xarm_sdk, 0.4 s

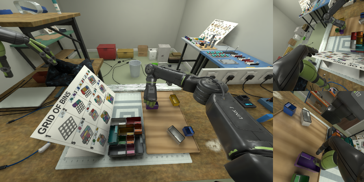R 470 -115 64, 0 0 -100, -99 11 0, 4, tips 15 33 124, 15 60 126, 7 43 74, -10 40 66, -22 39 60. L 397 337 387, 0 0 -100, -69 72 0, 96, tips 15 12 123, 21 -106 124, 4 -106 125, -13 -107 122, -28 -104 102. Base. Camera 106 -1 543, 72 -3 -69, -4 -100 0
right.set_servo_cartesian([469.6, -114.9, 64.1, 179.8, 0.0, -96.2])
right.set_gripper_position(31)
right.move_thumb(14.8, 33.2, 124.5)
right.move_index(15.5, 60.2, 125.7)
right.move_middle(6.7, 43.1, 74.0)
right.move_ring(-10.2, 39.9, 66.1)
right.move_little(-21.7, 38.9, 59.8)
left.set_servo_cartesian([396.7, 336.9, 387.2, 180.0, -0.2, -136.1])
left.set_gripper_position(850)
left.move_thumb(15.1, 12.0, 123.1)
left.move_index(21.1, -105.7, 124.2)
left.move_middle(4.0, -106.2, 125.3)
left.move_ring(-12.5, -106.9, 121.5)
left.move_little(-28.1, -104.4, 102.2)
base.move(0.0, 0.0, 0.0)

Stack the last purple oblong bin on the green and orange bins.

right.set_servo_cartesian([469.1, -116.0, 43.6, 180.2, -0.1, -96.2])
right.set_gripper_position(32)
right.move_thumb(14.7, 32.1, 124.6)
right.move_index(15.2, 60.2, 125.6)
right.move_middle(6.6, 43.2, 74.1)
right.move_ring(-10.2, 39.8, 66.1)
right.move_little(-21.4, 38.9, 59.8)
left.set_servo_cartesian([396.9, 336.8, 387.2, 179.9, -0.2, -136.1])
